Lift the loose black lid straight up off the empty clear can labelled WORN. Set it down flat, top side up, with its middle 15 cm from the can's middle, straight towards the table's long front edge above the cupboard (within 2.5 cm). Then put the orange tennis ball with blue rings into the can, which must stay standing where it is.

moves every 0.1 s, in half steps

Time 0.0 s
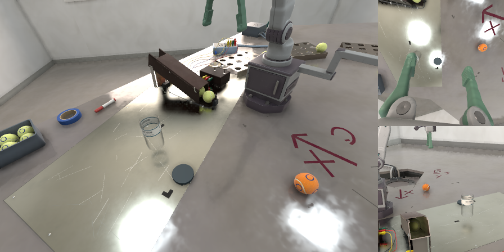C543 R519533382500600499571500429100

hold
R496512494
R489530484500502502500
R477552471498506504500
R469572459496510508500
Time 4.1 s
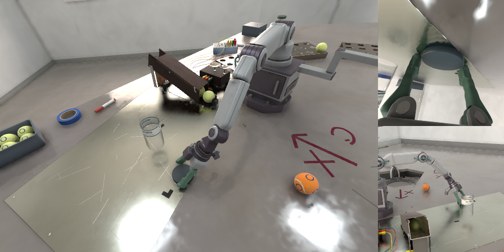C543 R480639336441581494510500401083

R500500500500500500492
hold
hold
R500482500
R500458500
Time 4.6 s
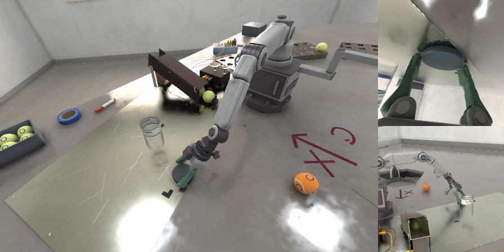C543 R480638336441581494510500401083

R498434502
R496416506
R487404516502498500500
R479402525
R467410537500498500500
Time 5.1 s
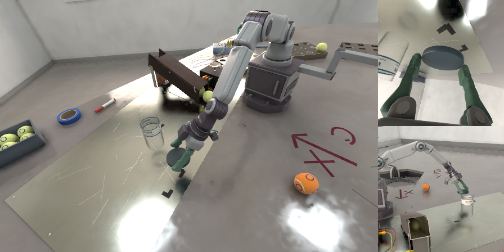C543 R478614339441581493511500401083

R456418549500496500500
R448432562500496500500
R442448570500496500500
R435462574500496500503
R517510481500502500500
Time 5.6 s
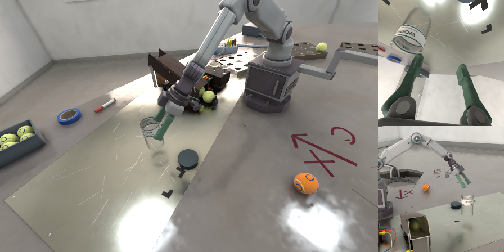C543 R463597357442581491515500401078

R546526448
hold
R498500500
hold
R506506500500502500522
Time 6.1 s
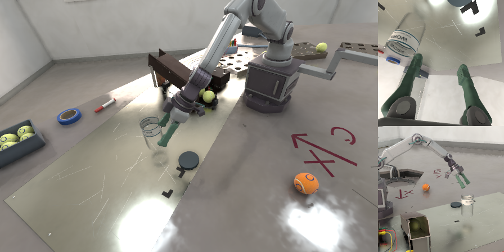C543 R469600350442581492514500401078

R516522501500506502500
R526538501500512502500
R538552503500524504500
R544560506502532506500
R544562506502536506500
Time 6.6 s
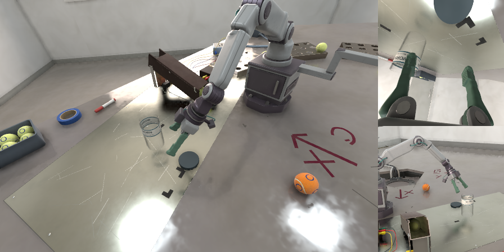C543 R477611351439579502497500400100

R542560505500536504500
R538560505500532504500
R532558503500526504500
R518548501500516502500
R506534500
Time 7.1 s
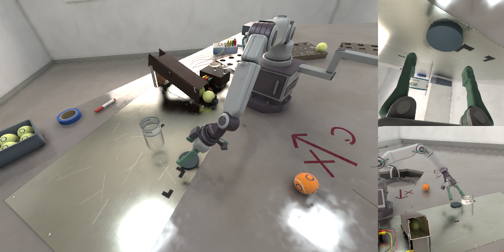C543 R485627352439577519470500404100

R502516500
R502504500500500500500
hold
hold
R500512500
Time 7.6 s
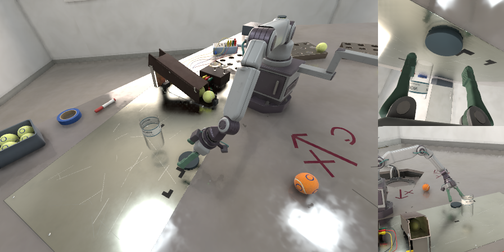C543 R486629352439577519470500405100

R500526502
R502534502
R502536502
R502528502
R502520502
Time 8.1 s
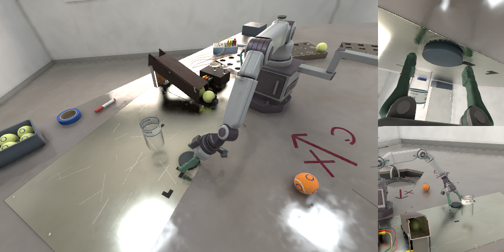C543 R486637352439577519470500405100

hold
R500502500
R500500500
R500500500500500500478
hold
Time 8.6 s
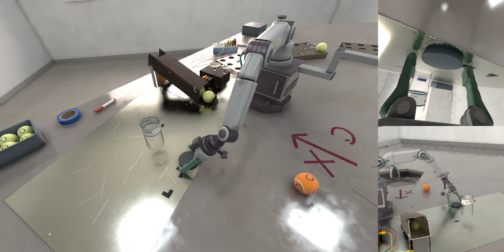C543 R486639352439577519470500405096

hold
hold
R500500500500500500493
hold
hold
hold
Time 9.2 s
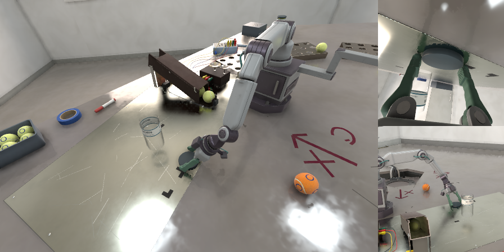C543 R486639352439577519470500405082

R500482500
R500460500
R500436500
R498416500
R496402502
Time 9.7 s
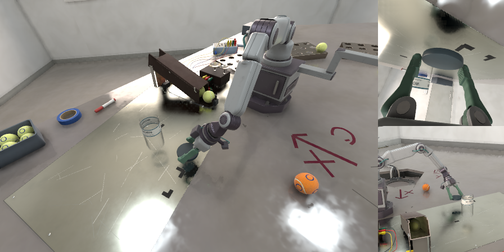C543 R486622352439577519470499405082

R490398504
R480398507
R468404513
R447418520500496500500
R427436527500490500500
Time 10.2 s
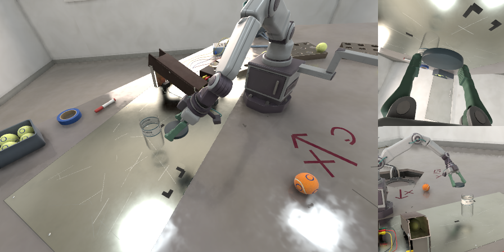C543 R479599355439577518471500404082

R413462533500486500500
R405486537500484502500
R404500543500482502500
R406504549500482502500
R412506555500482502500
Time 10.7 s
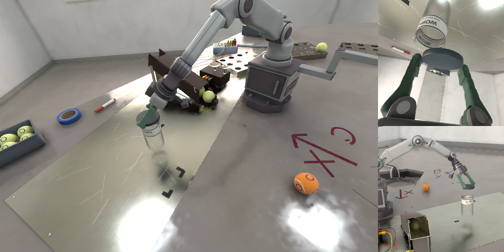C543 R451594368436577508488500401082

R418506563500482500500
R423506571500482500500
R429506578500482502500
R435514580500482502500
R441526578500482500500
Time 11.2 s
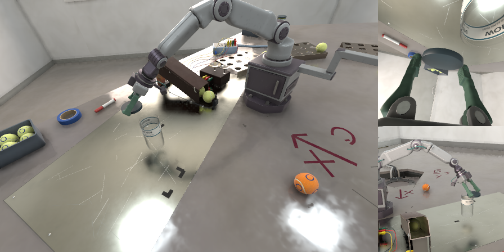C543 R431597389436577497505500400082

R450548568500482500500
R460570557500482500500
R471588541500482502500
R481598527500484502500
R490600514502486500500
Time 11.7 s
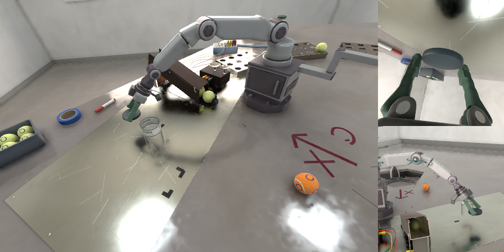C543 R422619402437577487520500402082

R496596506502488500500
R500584502500492500500
R500568502
R500546500500498500500
R502530500
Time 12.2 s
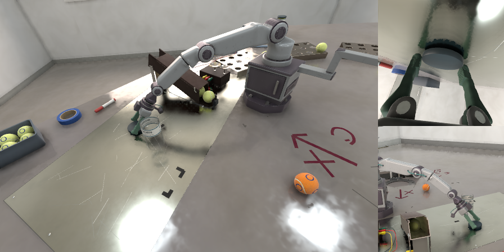C543 R422638402438577483526500403082

R502514500
hold
R502504500500500500500
hold
hold
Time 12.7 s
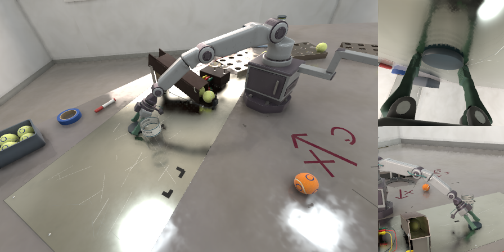C543 R422639402437576483526500403082

R502504500500500498518
hold
R500502500500500500500
hold
hold
hold
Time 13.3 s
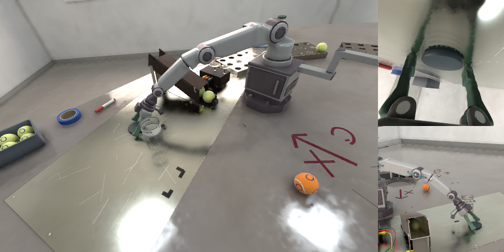C543 R422639402438577483526500403100

R500478500
R500454498
R500428498502498498500
R500410500502496498500
R500400500504492498500
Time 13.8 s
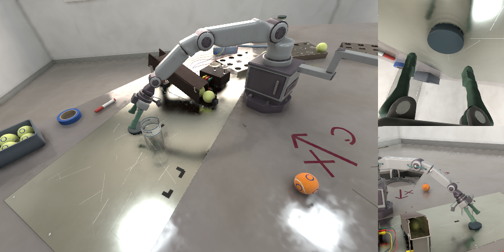C543 R422624402438577483527501404100

R504398498504490496500
R512398494506486492500
R522400489508484492500
R539410477508482492500
R557424470510480492500
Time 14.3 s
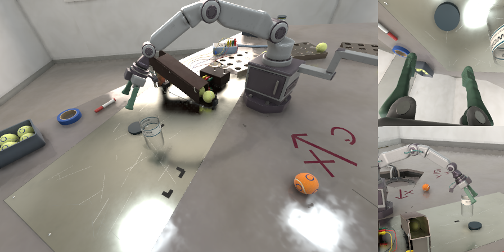C543 R428597399445581480540505409100

R575446463510480492500
R588470455508480490500
R594492451508482490500
R596508451510482492500
R596516451510480492500
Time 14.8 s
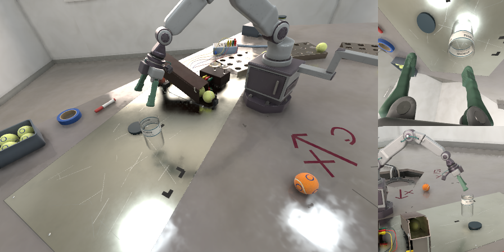C543 R451590387455587479557510418100

R596518451508480490500
R596520453508480490500
R594520453510480490500
R594520451510480490500
R594520451508482492500
